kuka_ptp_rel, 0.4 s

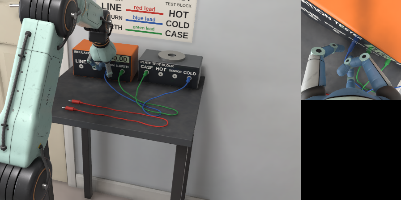R joints -17 8 92 -3 37 87, 593 174 865, 46 17 -87, 35 -94 0, 30, tips 0 -26 140, -18 -10 95, -20 12 146. Torso joints 5. Camera -393 -497 1366, 80 38 -47, 46 -89 6

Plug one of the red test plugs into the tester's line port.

PTP_REL {A1 4.82, A2 -6.98, A3 7.71, A4 20.26, A5 3.54, A6 -39.80}
